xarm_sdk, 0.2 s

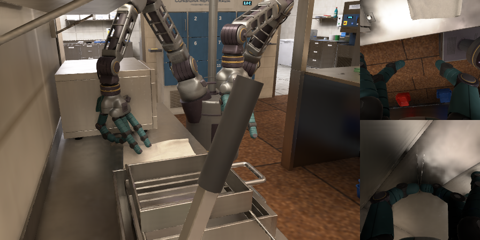R 388 -643 11, -7 1 -100, 71 70 -4, 1, tips 0 -17 208, 37 156 213, 0 12 210, -37 160 210. L 644 -197 132, 0 0 -100, -99 16 0, 100, tips 0 65 232, 37 -165 206, 0 -63 235, -37 -164 207. Camera 1651 -696 525, -91 26 -32, 28 96 -1
right.set_servo_cartesian([387.7, -642.6, 11.4, -177.4, -3.1, 134.6])
right.set_gripper_position(3)
right.move_thumb(0.0, -16.9, 208.0)
right.move_index(36.8, 155.9, 213.4)
right.move_middle(0.0, 12.1, 210.4)
right.move_ring(-36.8, 160.2, 210.1)
left.set_servo_cartesian([643.8, -196.8, 132.1, -180.0, 0.1, -99.0])
left.set_gripper_position(420)
left.move_thumb(0.0, 65.5, 231.8)
left.move_index(36.8, -164.7, 206.2)
left.move_middle(0.0, -62.6, 234.6)
left.move_ring(-36.8, -164.0, 206.7)

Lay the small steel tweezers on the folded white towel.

right.set_servo_cartesian([385.1, -643.5, 8.5, -175.5, -3.7, 134.3])
right.set_gripper_position(0)
right.move_thumb(0.0, -13.0, 206.7)
right.move_index(36.9, 145.9, 220.4)
right.move_middle(0.0, 7.1, 207.4)
right.move_ring(-36.9, 149.2, 219.1)
left.set_servo_cartesian([643.9, -196.9, 132.0, -180.0, 0.1, -99.0])
left.set_gripper_position(423)
left.move_thumb(0.0, 66.1, 231.8)
left.move_index(36.9, -164.6, 206.3)
left.move_middle(0.0, -63.2, 234.6)
left.move_ring(-36.9, -163.5, 206.7)
